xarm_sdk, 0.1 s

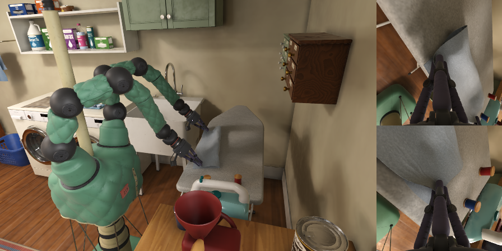R 481 181 899, 70 9 -71, 70 9 71, 6. L 430 558 900, 70 11 -70, 70 9 71, 5. Camera 737 -727 1544, -29 86 -42, 95 30 -5
right.set_servo_cartesian([480.7, 180.7, 898.9, 135.1, 0.0, 97.6])
right.set_gripper_position(50)
left.set_servo_cartesian([430.4, 557.7, 899.9, 134.6, -0.8, 98.0])
left.set_gripper_position(46)

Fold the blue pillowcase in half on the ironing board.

right.set_servo_cartesian([477.9, 180.9, 890.9, 135.9, 0.1, 98.1])
right.set_gripper_position(3)
left.set_servo_cartesian([425.3, 555.5, 891.6, 135.8, -0.3, 98.5])
left.set_gripper_position(0)
